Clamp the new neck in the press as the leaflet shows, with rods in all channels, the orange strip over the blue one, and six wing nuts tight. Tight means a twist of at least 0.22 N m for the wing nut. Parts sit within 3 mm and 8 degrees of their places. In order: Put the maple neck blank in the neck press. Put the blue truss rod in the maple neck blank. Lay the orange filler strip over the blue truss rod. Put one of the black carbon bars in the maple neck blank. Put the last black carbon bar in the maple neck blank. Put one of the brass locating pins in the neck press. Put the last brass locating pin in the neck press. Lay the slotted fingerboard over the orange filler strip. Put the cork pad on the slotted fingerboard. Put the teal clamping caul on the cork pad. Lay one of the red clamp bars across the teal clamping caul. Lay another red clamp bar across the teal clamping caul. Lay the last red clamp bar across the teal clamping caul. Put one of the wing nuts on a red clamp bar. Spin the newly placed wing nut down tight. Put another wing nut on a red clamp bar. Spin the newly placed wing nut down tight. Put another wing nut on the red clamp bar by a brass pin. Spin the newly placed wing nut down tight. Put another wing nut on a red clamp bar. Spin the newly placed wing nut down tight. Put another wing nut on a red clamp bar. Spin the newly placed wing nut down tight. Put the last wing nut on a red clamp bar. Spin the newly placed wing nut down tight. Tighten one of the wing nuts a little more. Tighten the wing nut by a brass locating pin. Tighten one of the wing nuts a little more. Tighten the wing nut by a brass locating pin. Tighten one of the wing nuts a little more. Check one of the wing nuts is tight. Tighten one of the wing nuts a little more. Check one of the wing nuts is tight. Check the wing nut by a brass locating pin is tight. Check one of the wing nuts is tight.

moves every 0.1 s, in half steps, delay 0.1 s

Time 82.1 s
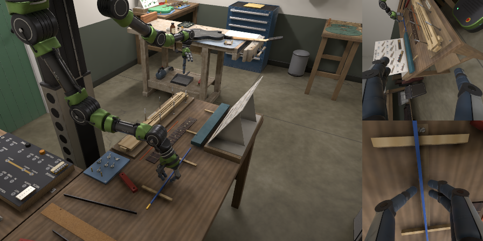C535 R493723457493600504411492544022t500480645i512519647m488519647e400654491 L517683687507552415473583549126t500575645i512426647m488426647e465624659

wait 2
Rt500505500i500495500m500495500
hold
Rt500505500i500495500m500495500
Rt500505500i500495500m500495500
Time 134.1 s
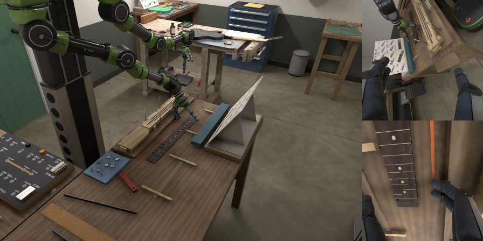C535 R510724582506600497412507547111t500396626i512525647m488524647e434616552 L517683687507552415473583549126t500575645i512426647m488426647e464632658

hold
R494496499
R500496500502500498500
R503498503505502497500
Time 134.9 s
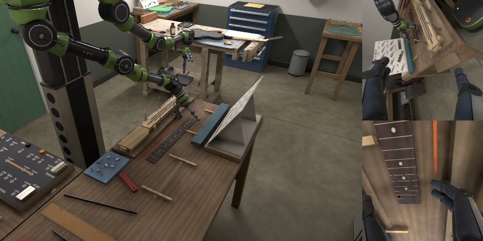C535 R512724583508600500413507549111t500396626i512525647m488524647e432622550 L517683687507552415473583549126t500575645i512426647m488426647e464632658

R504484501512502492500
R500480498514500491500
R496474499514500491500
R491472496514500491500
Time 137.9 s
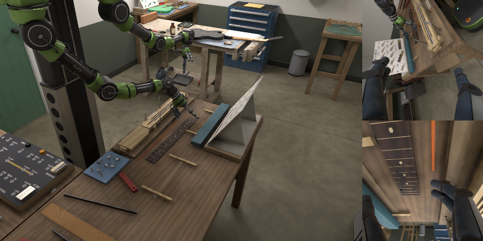C535 R510720582518596519413507549111t500396626i512525647m488524647e413649534 L517683687507552415473583549126t500575645i512426647m488426647e464632658

hold
hold
hold
hold
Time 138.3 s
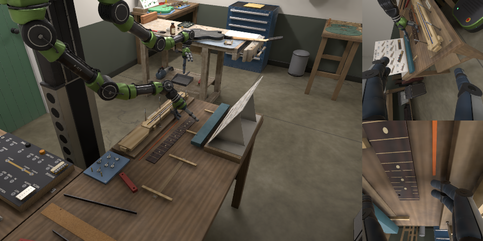C535 R510723581518596519413507549111t500396626i512525647m488524647e413649534 L517683687507552415473583549126t500575645i512426647m488426647e464632658

R496500499
hold
R496502499
R498502500
R498502500
hold
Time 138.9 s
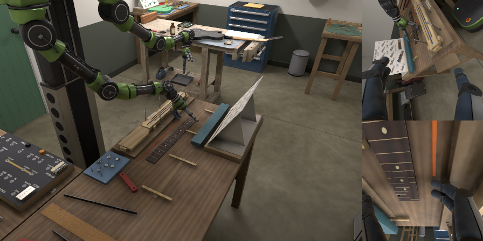C535 R510724582518596519413507549111t500396626i512525647m488524647e413649534 L517683687507552415473583549126t500575645i512426647m488426647e464632658

R497500497
hold
R497500497
R497500497
R495500495
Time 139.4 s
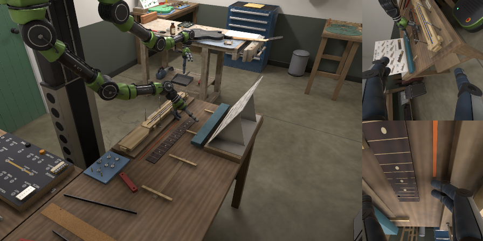C535 R510724581518596519413507549111t500396626i512525647m488524647e414649534 L517683687507552415473583549126t500575645i512426647m488426647e464632658

R494500492
R491500488
R489500485
R488500483
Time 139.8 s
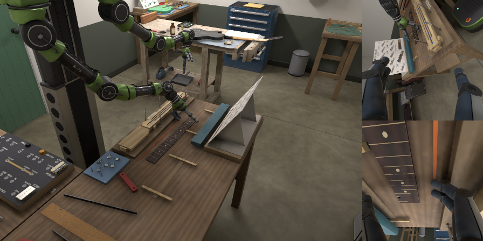C535 R509724580519596519413507549111t500396626i512524647m488524647e413649533 L517683687507552415473583549126t500575645i512426647m488426647e464632658

R486500480
R486500478i500501500
R486498478i500502500
R486498478i500503501
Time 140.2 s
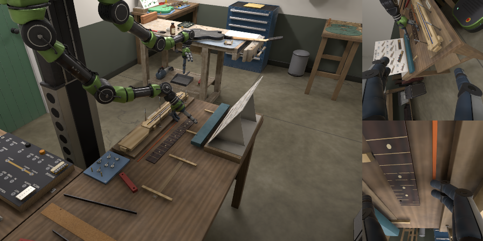C535 R507725577518596519413507549111t500396626i512524646m488524647e410652531 L517683687507552415473583549126t500575645i512426647m488426647e464632658

R486498478
R486500478i500501501
R488500483i500500501
R491500488i500499500
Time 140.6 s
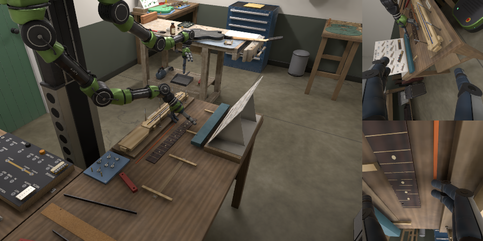C535 R506724574519596519413507549112t500396626i512526647m488524647e407654528 L517683687507552415473583549126t500575645i512426647m488426647e464632658

Ri500498500
hold
Ri500498499
hold
Ri500499499
Ri500501500
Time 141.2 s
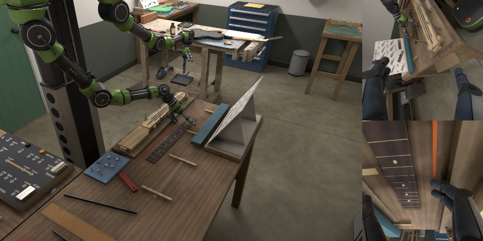C535 R505725573518596519413507549110t500396626i512523646m488524647e406655527 L517683687507552415473583549126t500575645i512426647m488426647e464632658

R495498497i500503501
R494498492
R491498488i500503501
R488500483i500503501
R485500478
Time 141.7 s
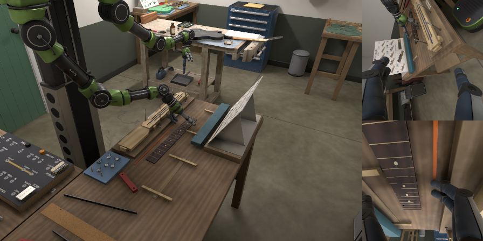C535 R505724572518596519413507549111t500396626i512525647m488524647e405656526 L517683687507552415473583549126t500575645i512426647m488426647e464632658

R483500474i500502501
R482500473
R482500471i500500501
R482500473
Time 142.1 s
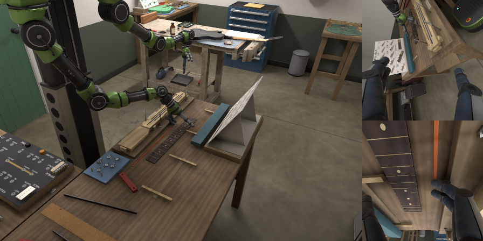C535 R502724568518596519413507549112t500396626i512526647m488524647e402658524 L517683687507552415473583549126t500575645i512426647m488426647e464632658

R482500471i500498500
R482500473i500498499
R484500472
R483498474i500500499
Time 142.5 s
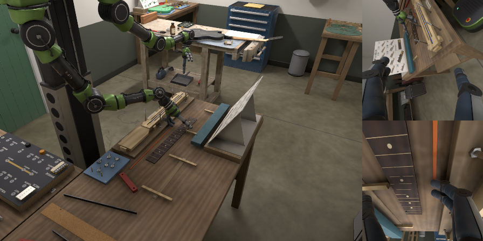C535 R500724564518596519413507549111t500396626i512524647m488524647e398660521 L517683687507552415473583549126t500575645i512426647m488426647e464632658

R485498474i500502499
R486498478i500502500
R489500483i500502501
R491500488
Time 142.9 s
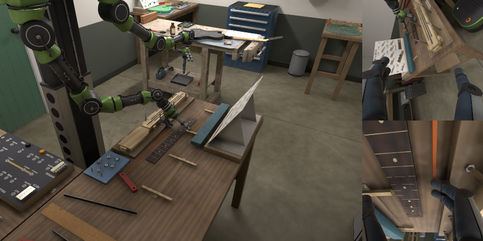C535 R498724560518596519413507549111t500396626i512524646m488524647e395662518 L517683687507552415473583549126t500575645i512426647m488426647e464632658

R492500490
Ri500501501
hold
Ri500501501
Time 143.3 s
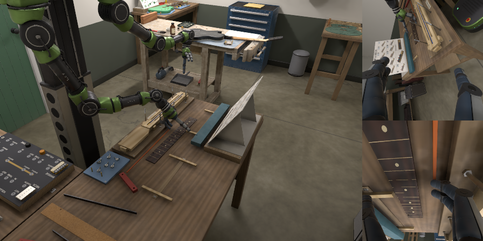C535 R497724558518596519413507549111t500396626i512524646m488524647e394662517 L517683687507552415473583549126t500575645i512426647m488426647e464632658

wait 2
R500484500
R500466498i500502501
R495452485494500507500i500501500
R483450465487500513500i500500499
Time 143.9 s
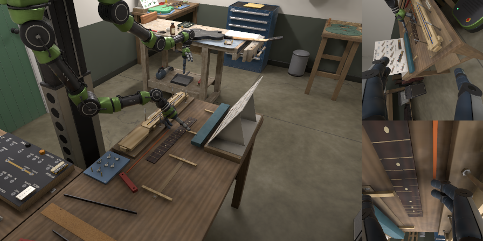C535 R497722558518596519413507549111t500396626i512525647m488524647e394662517 L517683687507552415473583549126t500575645i512426647m488426647e464632658

R469460440482500516500i500499499
R457470418480498518500
R450480404481498518500
R447484398481498518500
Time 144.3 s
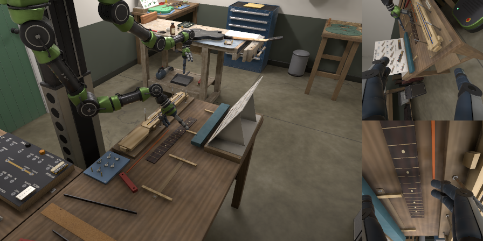C535 R493716549511599511413504549111t500396626i512525647m488524647e393663516 L517683687507552415473583549126t500575645i512426647m488426647e464632658

R444488397484498515500
R442492396487498511500
R442496396
R441500398497498503500
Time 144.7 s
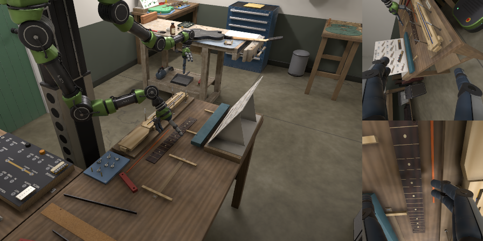C535 R484713532502600502412501547111t500396626i512525647m488524647e386665510 L517683687507552415473583549126t500575645i512426647m488426647e464632658

R439502398498496502500
R435502397
R433500399498496500500
R432498400500496500500
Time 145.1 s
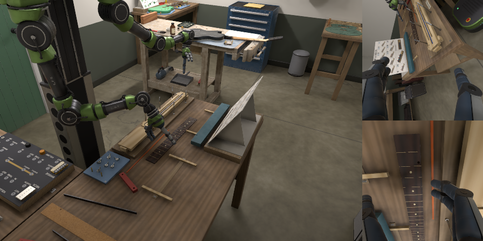C535 R474714515500600500411500546111t500396626i512525647m488524647e374667505 L517683687507552415473583549126t500575645i512426647m488426647e464632658

R434496403500496500500
R435498405500496500500
R436508412
R438518420
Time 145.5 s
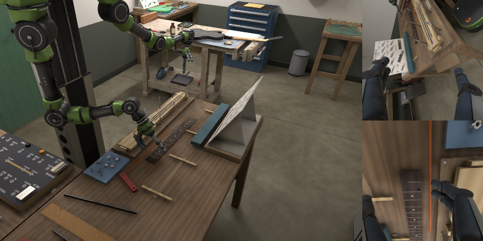C535 R464713498500600501410500544111t500396626i512525647m488524647e362667503 L517683687507552415473583549126t500575645i512426647m488426647e464632658

R445526434
R456526451
R472518469
hold
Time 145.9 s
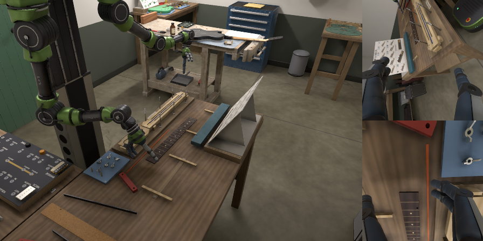C535 R455717487500600501410500543111t500396626i512525647m488524647e353667505 L517683687507552415473583549126t500575645i512426647m488426647e464632658

R493502494
hold
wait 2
R500504500500500502500
R502510498501500504500
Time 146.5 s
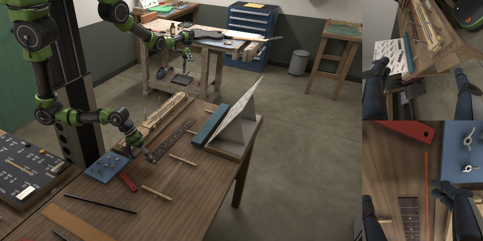C535 R453718485500600500410500543111t500396626i512525647m488524647e352666506 L517683687507552415473583549126t500575645i512426647m488426647e464632658

R505516497503498507500
R505522495504496509500
R505526495504496509500
R503528497504498509500
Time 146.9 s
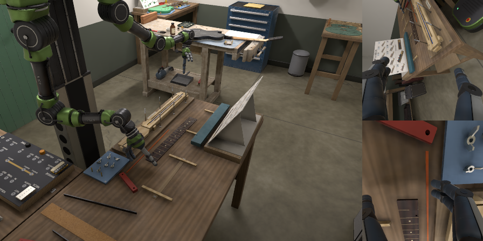C535 R454721485497600501409496542111t500396626i512525647m488524647e355667505 L517683687507552415473583549126t500575645i512426647m488426647e464632658

R498524498
R498518500
hold
hold
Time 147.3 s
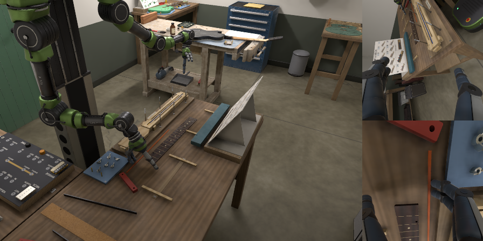C535 R454725484492600503409492541111t500396626i512525647m488524647e357667505 L517683687507552415473583549126t500575645i512426647m488426647e464632658

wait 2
R496500499
R496502499
hold
R498502500
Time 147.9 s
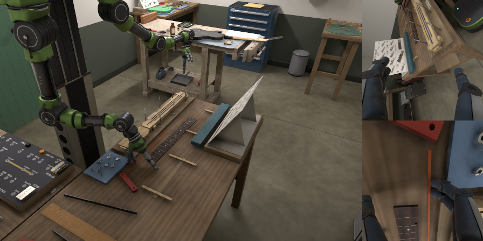C535 R454726484492600503409492541111t500396626i512525647m488524647e357667505 L517683687507552415473583549126t500575645i512426647m488426647e464632658

R498502500
hold
R498502498
hold
R500500498
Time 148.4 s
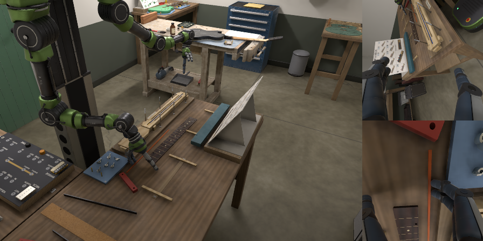C535 R454726484492600503409492541111t500396626i512525647m488524647e357667505 L517683687507552415473583549126t500575645i512426647m488426647e464632658

R503500497
R505502495
R508502494
R510502494m500499500
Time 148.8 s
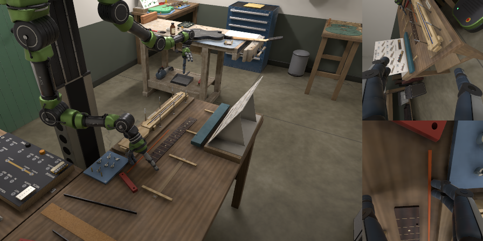C535 R455726484492600503409492541112t500396626i512525647m488525647e358667505 L517683687507552415473583549126t500575645i512426647m488426647e464632658

R512500494m500497500
R512500492m500495500
R512500492m500494500
R512500492
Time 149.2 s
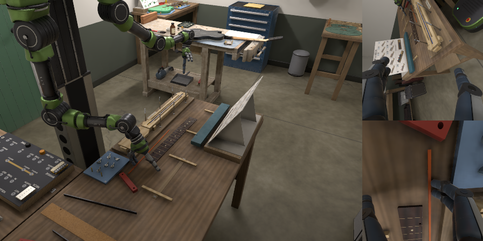C535 R457726483492600503409492541111t500396626i512525647m488525647e360667504 L517683687507552415473583549126t500575645i512426647m488426647e464632658

R512500492m500497500
R512500494m500500499
R510500494m500502499
R507500495m500504499
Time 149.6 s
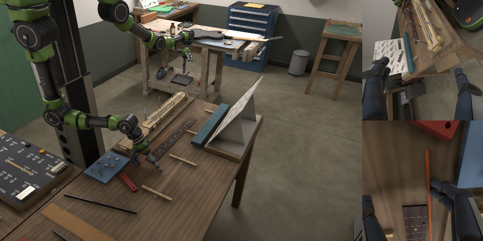C535 R459726482492600503409492541110t500396626i512525647m488522647e363668504 L517683687507552415473583549126t500575645i512426647m488426647e464632658

R503498497m500504500
R500498498m500502501
Rm500500501
hold
hold
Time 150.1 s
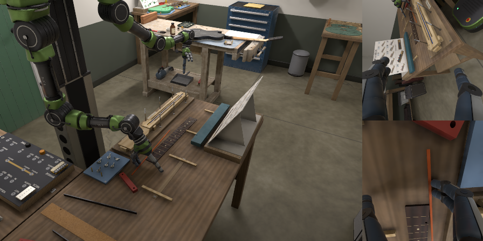C535 R461726482492600503409492541112t500396626i512525647m488525647e364668504 L517683687507552415473583549126t500575645i512426647m488426647e464632658

R496490501
R493480503
R487464503500498498500
R483454504499496494500
R478446505498496491500
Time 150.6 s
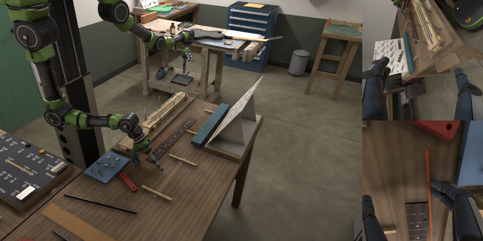C535 R460723482493600503409492541111t500396626i512525647m488525647e363668504 L517683687507552415473583549126t500575645i512426647m488426647e464632658

R478444505496496489500
R481450504496496491500
R485462501495496493500
R490476500
